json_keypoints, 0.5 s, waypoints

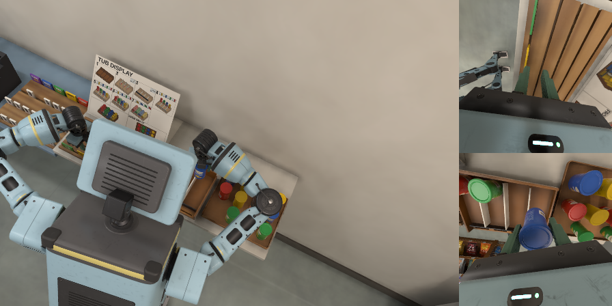R 474 -149 1037, -1 -1 -100, 22 -97 0, 54. L 452 364 939, 1 0 -100, 99 -16 1, 24. Base. Camera -170 -263 2335, 50 2 -86, 28 -95 14
{"right": {"points": [474.8, -148.3, 1157.2, 465.9, -112.8, 1037.0, 482.4, -185.1, 1037.3]}, "left": {"points": [451.3, 363.3, 1059.2, 473.7, 360.2, 939.3, 430.2, 367.2, 939.1]}, "base": [0.0, 0.0, 0.000]}

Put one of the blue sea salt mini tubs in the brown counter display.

{"right": {"points": [505.9, -92.5, 1087.8, 500.1, -59.6, 967.8, 512.1, -125.3, 967.7]}, "left": {"points": [451.4, 363.2, 1059.0, 473.8, 360.0, 939.1, 430.3, 367.1, 938.9]}, "base": [-0.1, 0.0, 0.000]}
